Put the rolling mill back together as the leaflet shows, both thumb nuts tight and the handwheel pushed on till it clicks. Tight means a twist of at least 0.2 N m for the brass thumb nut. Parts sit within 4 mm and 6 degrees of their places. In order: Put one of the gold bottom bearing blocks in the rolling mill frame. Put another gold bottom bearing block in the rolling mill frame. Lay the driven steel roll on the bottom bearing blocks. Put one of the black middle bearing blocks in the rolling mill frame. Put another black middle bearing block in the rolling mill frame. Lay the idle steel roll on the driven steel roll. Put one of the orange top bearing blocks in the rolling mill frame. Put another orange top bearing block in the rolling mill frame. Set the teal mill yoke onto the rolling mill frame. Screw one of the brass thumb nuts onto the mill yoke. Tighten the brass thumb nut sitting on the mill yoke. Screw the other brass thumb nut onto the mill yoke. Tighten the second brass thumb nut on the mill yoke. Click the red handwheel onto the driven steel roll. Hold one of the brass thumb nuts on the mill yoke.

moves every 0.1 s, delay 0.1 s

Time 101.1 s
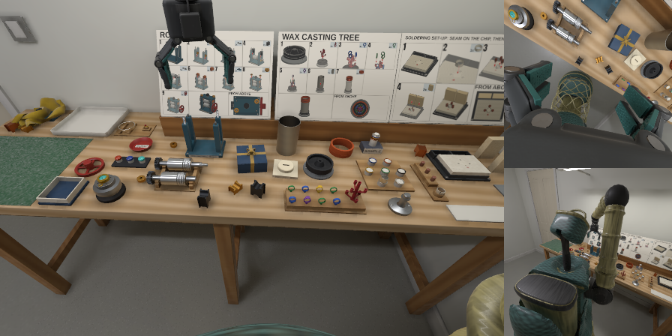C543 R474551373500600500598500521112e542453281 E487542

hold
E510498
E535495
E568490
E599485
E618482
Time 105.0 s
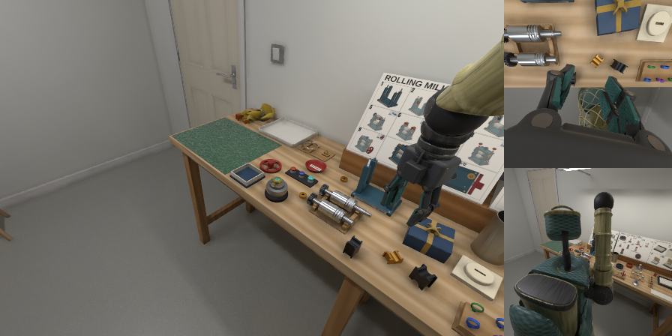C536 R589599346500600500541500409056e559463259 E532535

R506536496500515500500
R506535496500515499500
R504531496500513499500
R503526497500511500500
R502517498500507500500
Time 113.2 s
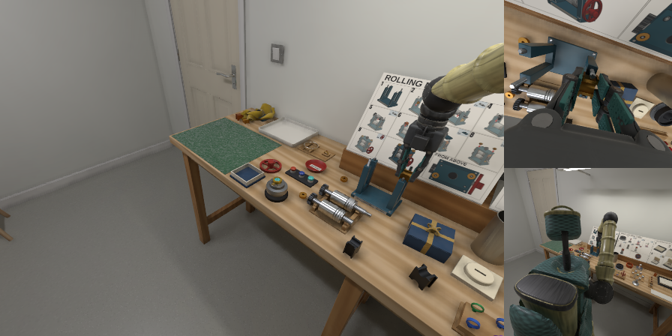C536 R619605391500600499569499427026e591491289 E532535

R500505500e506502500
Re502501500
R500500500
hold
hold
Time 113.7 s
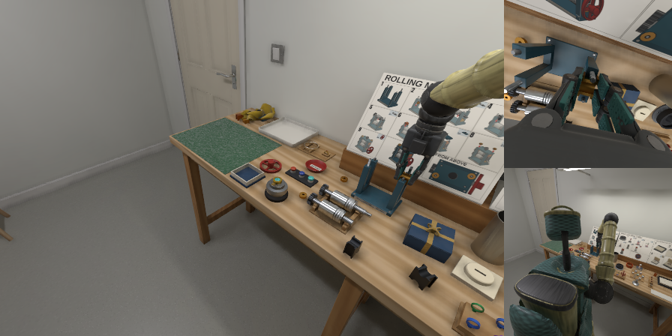C536 R619608391500600499568499427026e593493289 E532535

R500501500
R500504500
R500511500
R500517500
R501522501
R501523501
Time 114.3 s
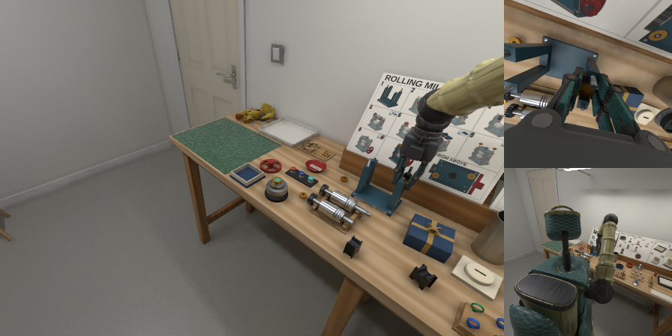C536 R619614391500600499568499427026e593494291 E532535

R501523500501500500500
R501520500
R501514500
R501507500
R501502500
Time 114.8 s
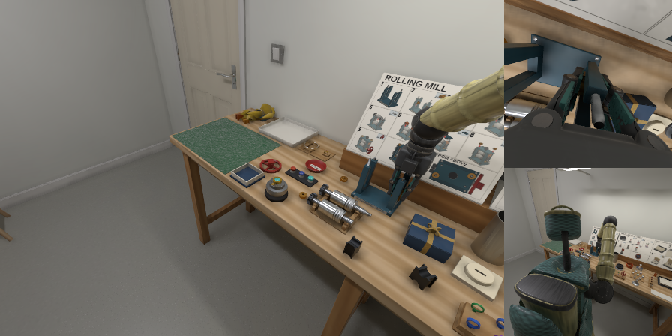C536 R619624391500600500568500427026e595499294 E532535

hold
hold
R501500500500500500514
R501500500500500500512
hold
hold
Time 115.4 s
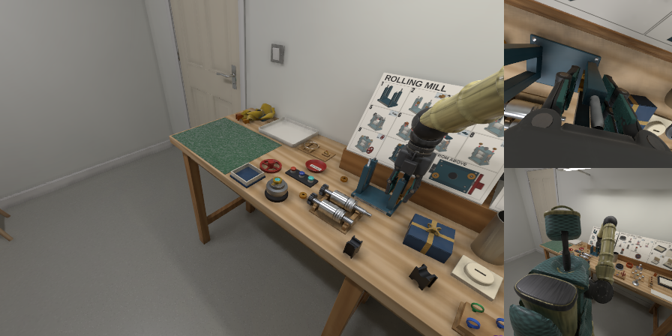C536 R620624391500600500568500427038e595499295 E532535

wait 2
R500497500
R500492500
R500480500
R500469500
R500460500
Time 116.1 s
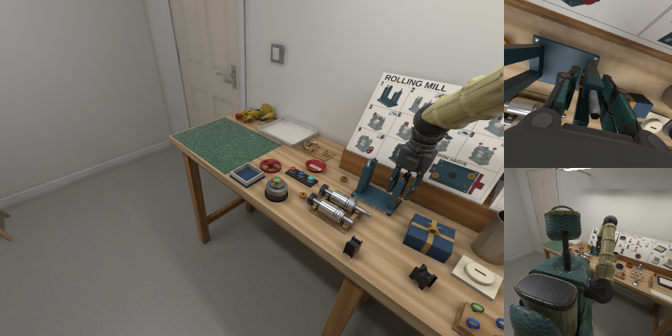C536 R620620391500600500568500427038e594497293 E532535

R500458501
R500460501
R499465500
R499477500
R499487500
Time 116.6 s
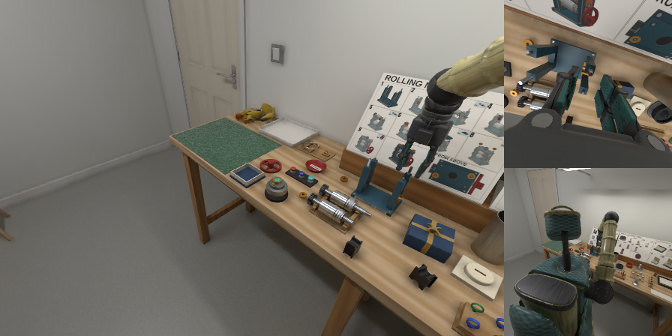C536 R620599391500600500568500427038e592489286 E532535

hold
hold
hold
hold
R499499497500500500518
R498497492
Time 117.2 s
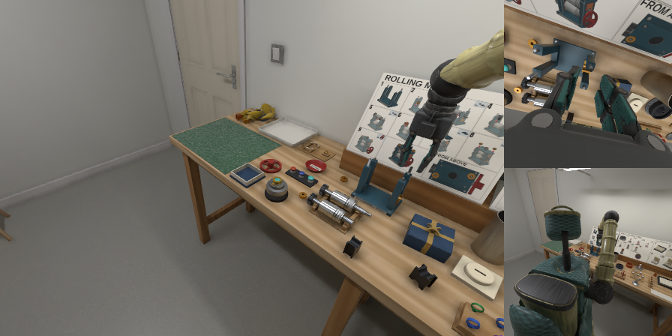C536 R620596391500600500568500427038e591488286 E532535

R495492481
R492487470
R490483461
R490481456500501500500e495471462
R491482455
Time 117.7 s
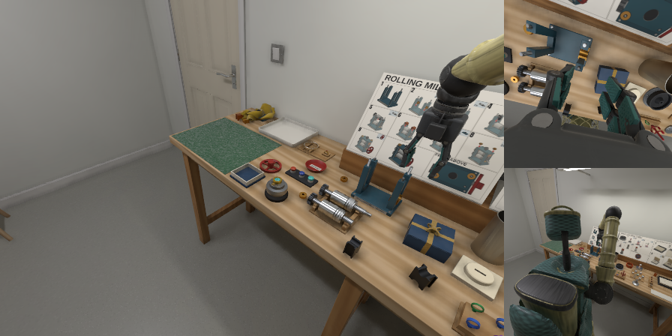C536 R616591379500600500568500427056e588479275 E532535

R493483456
R492483456499501500500
R491483455
R491483456499501501500
R492483457499501501500
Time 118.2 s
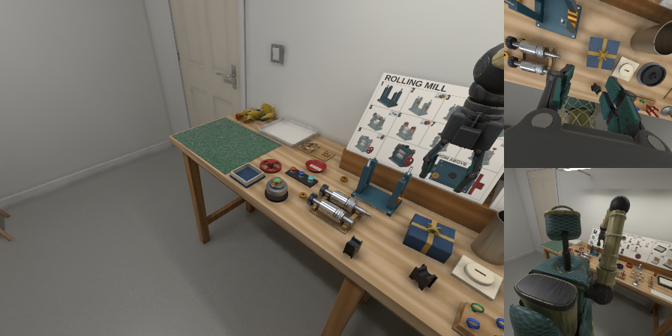C536 R612581354501600501567500426056e584465252 E532535

R492483457499501500500
R491483457499501500500
R491484459e493488459
R493487464e497491463
R496492477e507497473
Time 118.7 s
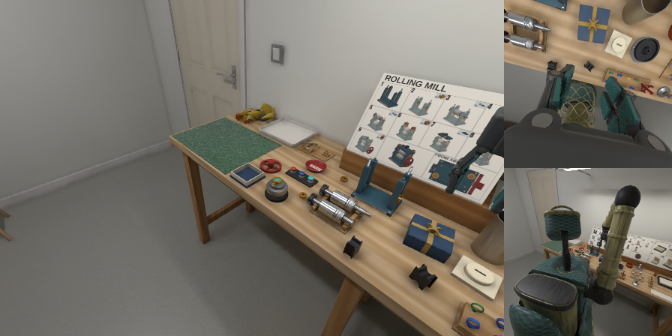C536 R607572331500600501566500425056e579456229 E532535

R498496490499501500500e516501483
R499498498e514502493
Re506501499
R499500500
hold
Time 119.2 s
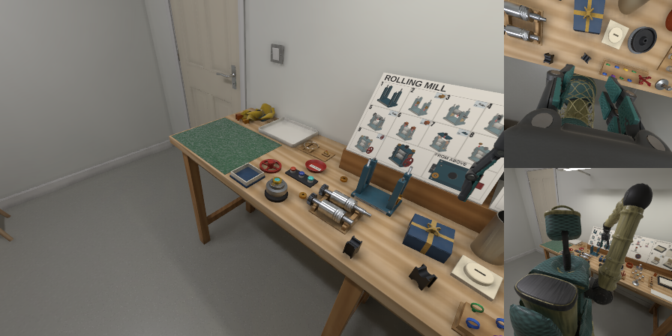C536 R606570324500600500565500424056e582455220 E532535

hold
B501500504
B502500512
B502500520
B503500528
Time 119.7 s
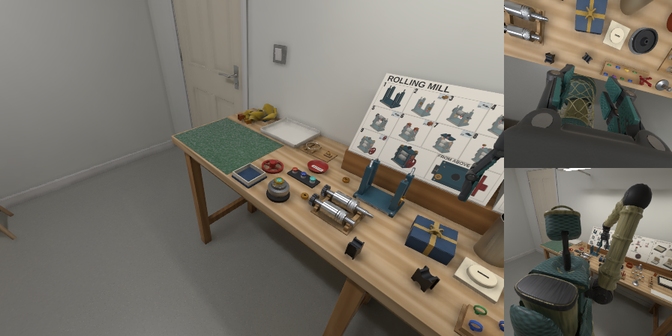C536 R606570324500600500566500424056e583455221 E532535

B505500535
R499500501 B506500543
B507500550
B508500556
B508500562
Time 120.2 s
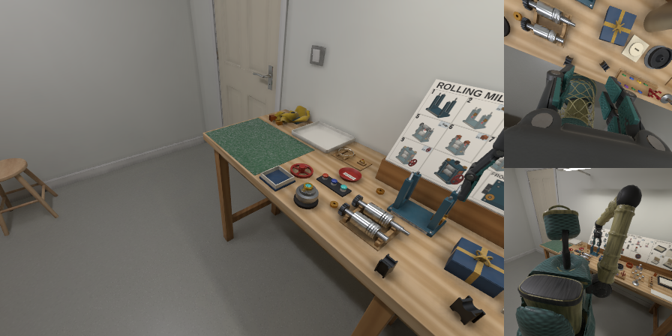C536 R605570324500600500566500424056e583455221 E532535

R499500501 B509501567
B510501571
B510501574
R499500500500499500500 B511501578
R499499500 B511501581
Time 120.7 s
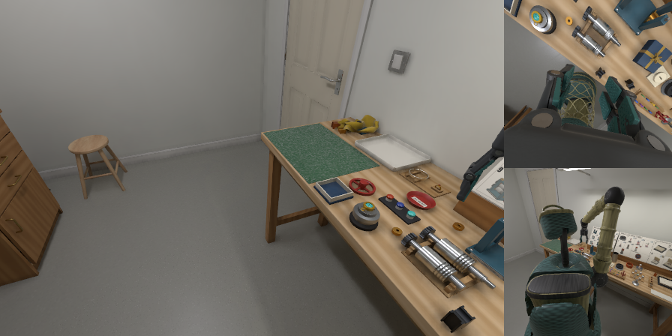C536 R605570324500600500566500424056e582455221 E532535

B511501581
B512501582
B511501580
B511501580
B511501578
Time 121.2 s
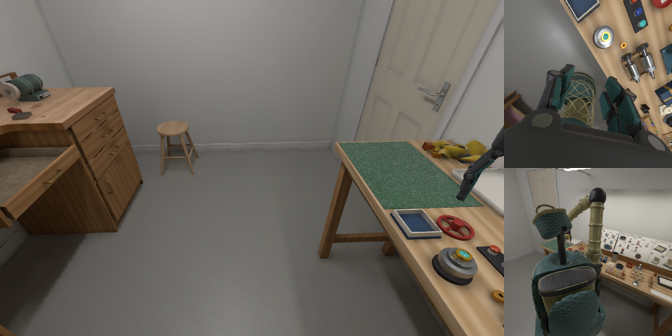C536 R605570325500600500566500425056e583455221 E532535

B510501575
B510501570
B509501566
B508501562
R500500499 B508501556
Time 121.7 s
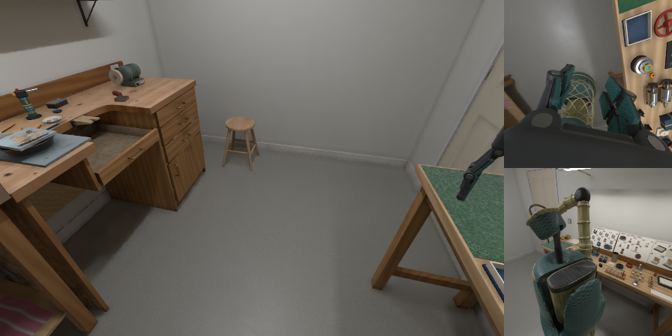C536 R605570325500600500566500425056e583455221 E532535

B507501549
B506500542
B505500535
B503500528
R500500499 B502500520
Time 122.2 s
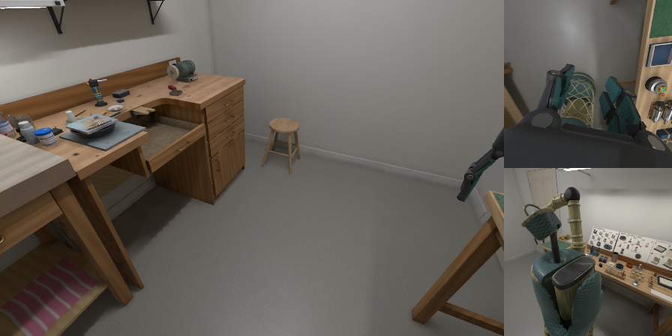C536 R605570324500600500566500425056e583455221 E532535

R500499498500501500500 B502500512
R501499499
B504500500
B511500499
B519500499
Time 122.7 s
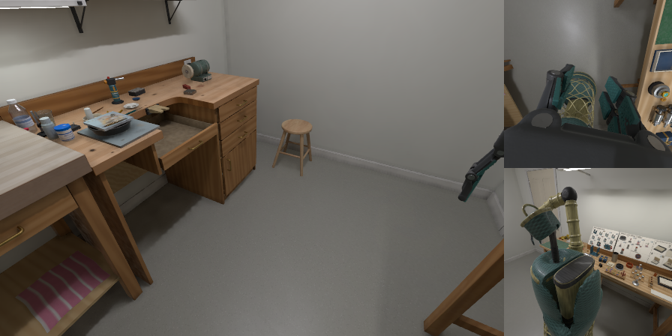C536 R606570324500600500566500424056e583455221 E532535

B526500499
B532500499
B539500499
B545500499
B551500499
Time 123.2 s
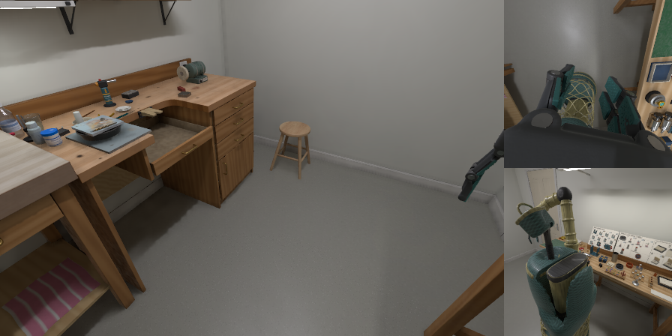C536 R606570324500600500566500424056e583455221 E532535

R500501501 B556500499
B560500499
B563500500
B566500500
B569500500
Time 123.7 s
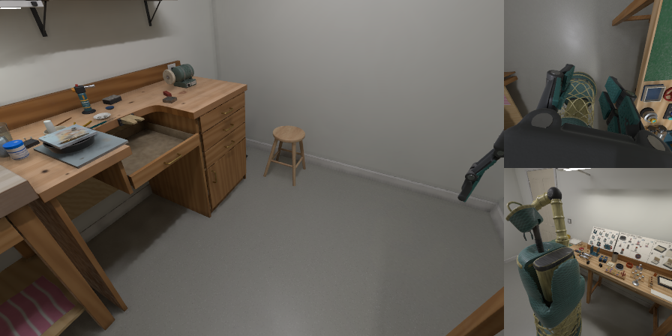C536 R606570324500600500566500424056e583455221 E532535

B571500500
B571500500
B570500500
B570500500
B568500500
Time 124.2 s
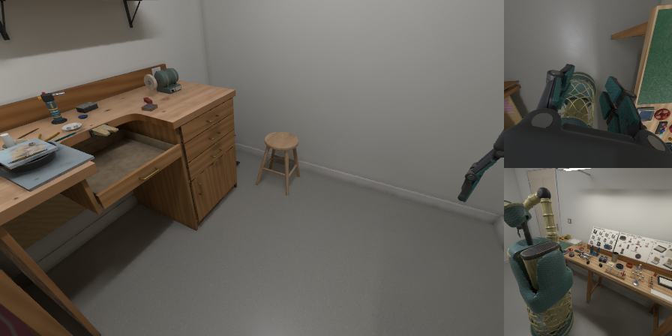C536 R606570324500600500566500424056e583455221 E532535

B567500500
B563500500
B559500500
B555500500
B550500500
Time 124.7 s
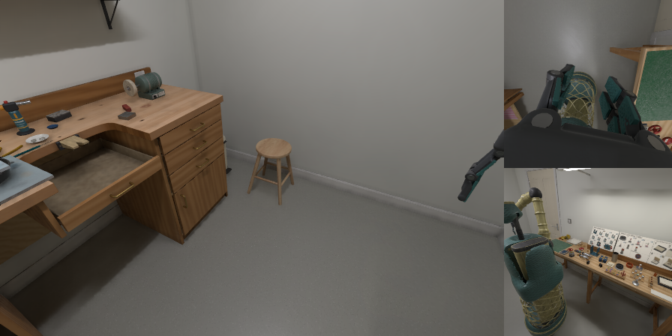C536 R606570324500600500566500424056e583455221 E532535

B544500501
B538500501
B531500500
B524500500
B518500500
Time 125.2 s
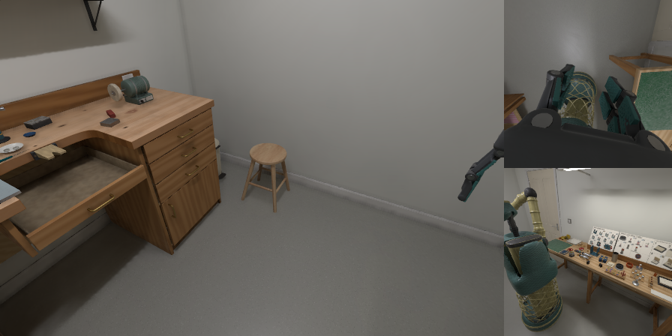C536 R606570324500600500566500424056e582455220 E532535

B510500500
B504500499
B501500495
B502500487
B503500477
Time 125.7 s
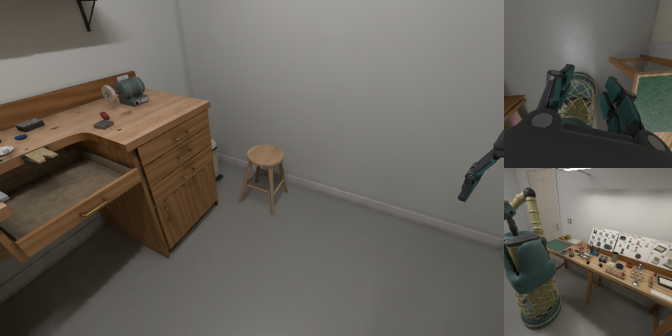C536 R606570324500600500566500424056e583455221 E532535

R501501500 B504500468
B506500460
R500499499 B508500452
R501500500 B509500444
B509500438
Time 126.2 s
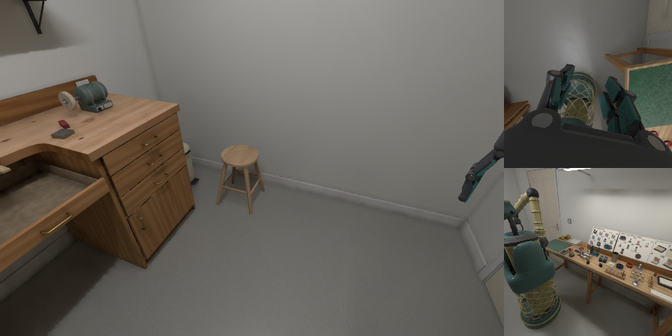C536 R606570324500600500566500424056e583455221 E532535

B510499433
R500499499 B512499428
B512499425
R500500500 B512499422
B513499420
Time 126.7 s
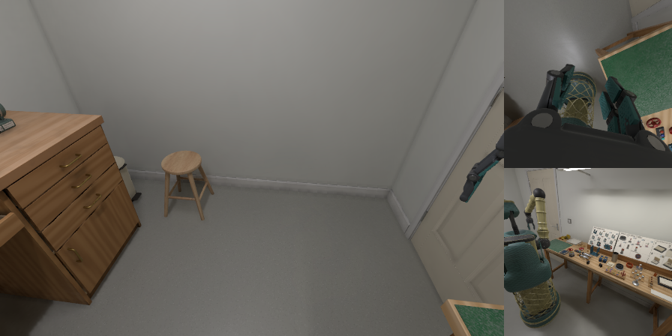C536 R606570324500600500566500424056e583455220 E532535

B513499420
B513499420
B513499421
B512499424
B512499427
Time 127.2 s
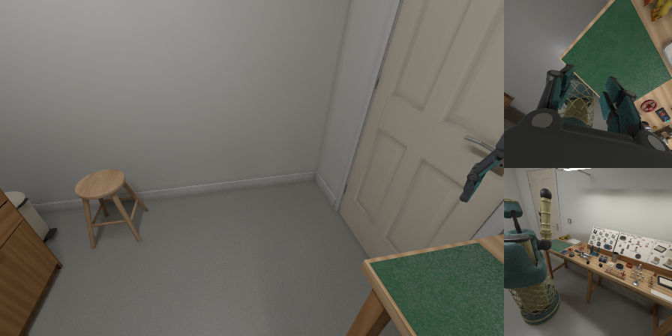C536 R606570324500600500566500424056e583455220 E532535

B511499432
B510499437
B509500444
B508500450
R499500501 B507500457
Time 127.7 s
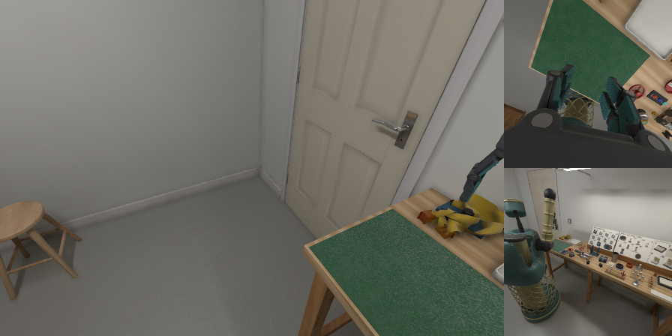C536 R606570324500600500566500424056e583455220 E532535

B506500465
R499500501 B504500473
B503500483
R498499501 B501500492
hold
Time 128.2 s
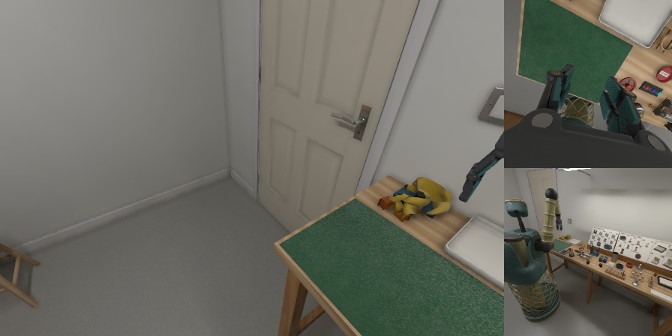C536 R606570324500600500566500424056e583455221 E532535

hold
hold
hold
E496500
E478500
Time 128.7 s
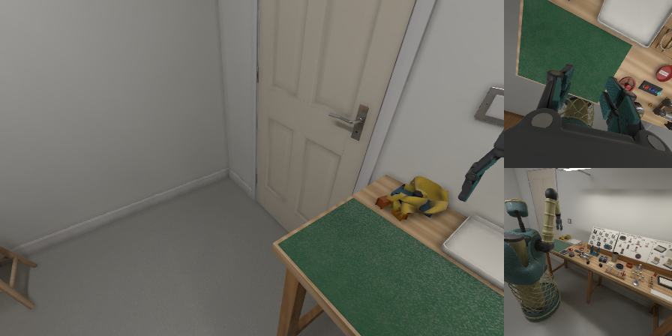C536 R606570324500600500566500424056e583455221 E532535

E449500
E416500
E387500
E369500
E364500
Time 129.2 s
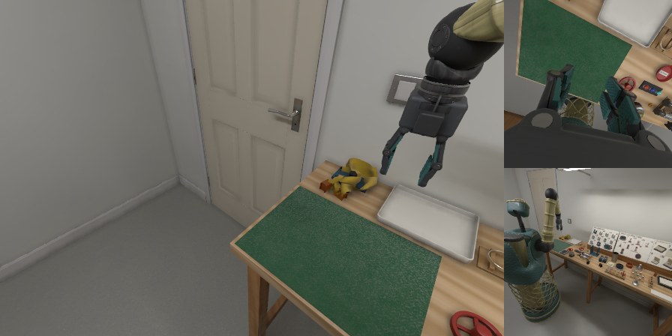C536 R571570351500600500585500448056e581455246 E514535

E373500
E396500
E429500
hold
hold
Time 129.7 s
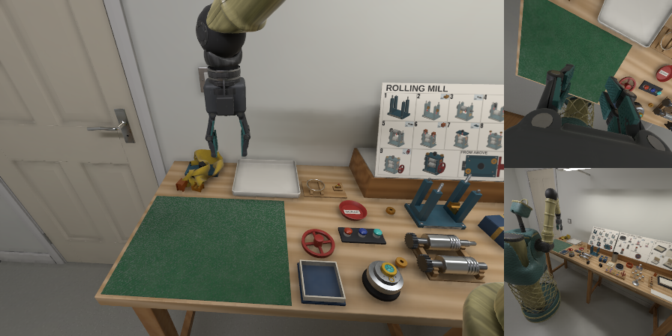C536 R484570369500600500600500509056e554455289 E477535

hold
hold
hold
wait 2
Re507502505
Re518505514
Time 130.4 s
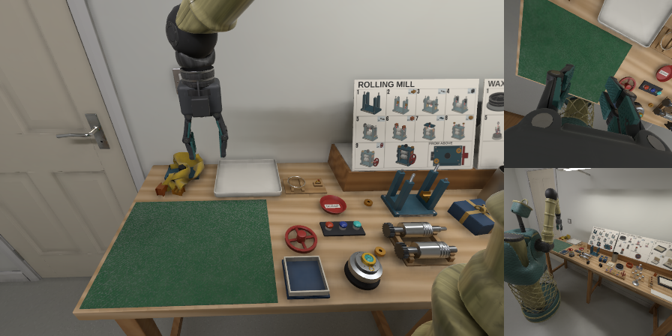C536 R476570368500600500599500515056e551455292 E474535

R501500500e524508521
Re526509523
Re526511524
Re525513525
Re525514525
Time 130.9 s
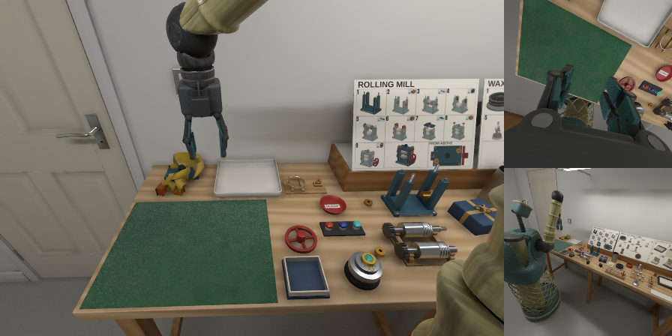C536 R476570367500600500599500515056e563460303 E474535

Re524515525
Re523517526
Re522518525
Re520519525
Re519520525
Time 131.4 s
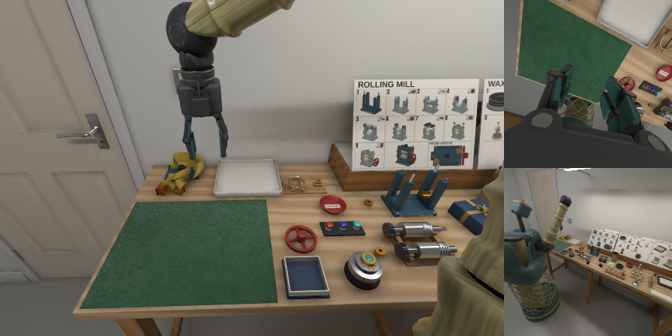C536 R476570367500600500599500515056e576468316 E474535

R500500500500500500534e519521526
R498501501e512516520
R496504501e502507510
R490511502501501500500e490501505
R482520504503502500500e478497506
